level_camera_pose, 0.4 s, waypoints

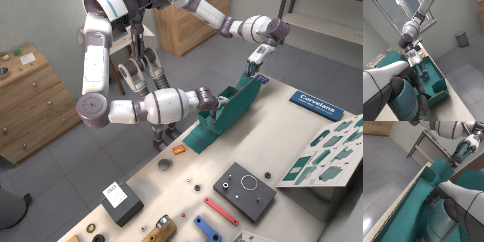R 119 886 740, 11 99 -9, 70 -2 71, 108, tips 17 -6 153, 28 122 154, 6 123 155. L 299 780 926, -10 99 -13, 69 17 70, 0, tips 25 -46 132, 28 -71 134, 9 -56 79. Base. Camera 907, -8 77 63, 99 10 0
R530722435511599491570498571108t500500500i500500500m500500500 L575695481490599487569517570000t500500500i500500500m500500500 B500500500

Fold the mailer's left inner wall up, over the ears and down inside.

R529726435510599491570500571110t504500500i503502500 L585692489475590464566543562008t499508501i498492500m500501512
